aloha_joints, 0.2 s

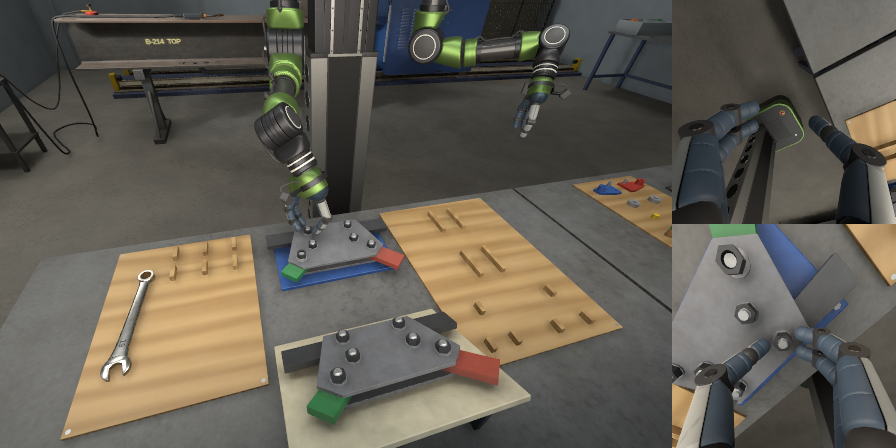R joints 13 3 81 36 -63 110, 517 -268 56, 2 -4 -100, -71 -71 1, 27, tips 0 -24 146, 12 20 147, -12 20 147. L joints 52 -6 108 40 -97 101, 349 452 164, -1 0 -100, 83 -56 0, 55, tips 0 37 146, 12 -35 146, -12 -36 146. Torso joints 843. Base. Camera 1085 -387 537, -73 25 -63, 29 96 4
[0.911, -0.099, 1.885, 0.701, -1.701, 1.757, 0.44, 0.000, 0.037, 0.146, 0.012, -0.035, 0.146, -0.012, -0.036, 0.146, 0.231, 0.047, 1.409, 0.627, -1.108, 1.921, 0.21, 0.000, -0.024, 0.146, 0.012, 0.020, 0.147, -0.012, 0.020, 0.147, 0.843, 0.000, 0.000, 0.000]

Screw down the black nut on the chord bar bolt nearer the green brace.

[0.911, -0.098, 1.885, 0.700, -1.700, 1.757, 0.44, 0.000, 0.037, 0.146, 0.012, -0.035, 0.146, -0.012, -0.036, 0.146, 0.252, 0.154, 1.285, 0.670, -1.480, 1.385, 0.23, 0.000, -0.024, 0.146, 0.012, 0.022, 0.147, -0.012, 0.022, 0.147, 0.843, 0.000, 0.000, 0.000]
